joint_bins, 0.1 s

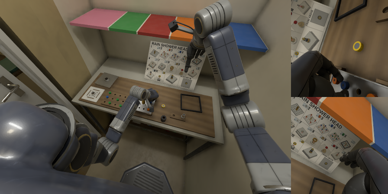R joints -8 76 -36 71 19 -107 40, 592 17 372, 0 0 -100, 100 0 0, 96, tips 15 -12 123, 21 106 124, 4 106 125, -13 107 122, -28 104 102. L joints 17 14 -22 90 13 -65 -35, 535 170 46, 15 21 -97, -82 57 0, 9, tips 15 -30 124, 16 -62 125, 6 -45 63, -10 -43 56, -22 -42 51. Torso joints 655. Camera 103 30 689, 56 24 -80, 39 -92 0

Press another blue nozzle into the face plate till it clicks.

128 128 128 128 128 128 128 255 128 128 128 128 128 128 128 128 128 128 128 128 128 128 128 128 129 128 129 128 126 128 29 128 128 128 127 126 128 128 128 130 128 129 129 128 129 129 128
